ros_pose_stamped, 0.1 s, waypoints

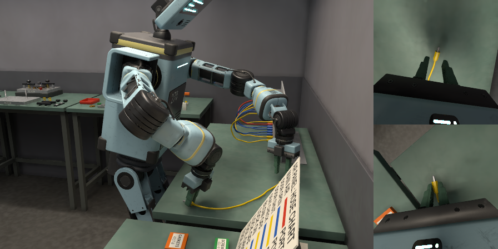R 210 -294 17, -31 14 -94, 38 92 1, 12. L 518 -50 51, 0 1 -100, 87 -50 0, 32. Base. Camera 449 -1335 577, -22 94 -26, 97 23 -1
right_pose: {position: {x: 0.2101, y: -0.2935, z: 0.0167}, orientation: {x: -0.190, y: -0.967, z: -0.038, w: 0.167}}
right_gripper: {position: 0.0124}
left_pose: {position: {x: 0.5178, y: -0.0505, z: 0.0512}, orientation: {x: -0.866, y: -0.501, z: -0.003, w: 0.004}}
left_gripper: {position: 0.0325}
base: {forward: 0.0000, left: 0.0000, turn_left: 0.000}

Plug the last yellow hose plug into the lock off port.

right_pose: {position: {x: 0.2098, y: -0.2937, z: 0.0170}, orientation: {x: -0.190, y: -0.967, z: -0.039, w: 0.168}}
right_gripper: {position: 0.0002}
left_pose: {position: {x: 0.5191, y: -0.0499, z: 0.0154}, orientation: {x: -0.865, y: -0.502, z: -0.004, w: 0.004}}
base: {forward: 0.0000, left: 0.0002, turn_left: 0.000}
